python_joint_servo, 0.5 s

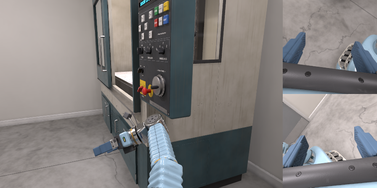R joints -31 -16 -44 87 33 90 126, 382 -304 861, 35 83 -43, 74 -53 -40, 94. L joints -2 -16 -13 88 25 87 108, 376 282 857, 40 -66 -64, -86 -51 -1, 94. Torso joints 144. Camera -277 -219 1227, 92 -34 -22, -35 -94 -2
right.servo_j([-0.543, -0.275, -0.770, 1.515, 0.579, 1.564, 2.204])
right.gripper.move(0.094)
left.servo_j([-0.039, -0.276, -0.227, 1.538, 0.430, 1.517, 1.884])
left.gripper.move(0.094)
torso.move(0.144)

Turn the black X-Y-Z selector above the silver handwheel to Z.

right.servo_j([-0.550, -0.273, -0.776, 1.509, 0.578, 1.567, 2.207])
left.servo_j([-0.040, -0.275, -0.228, 1.533, 0.429, 1.521, 1.887])
torso.move(0.198)
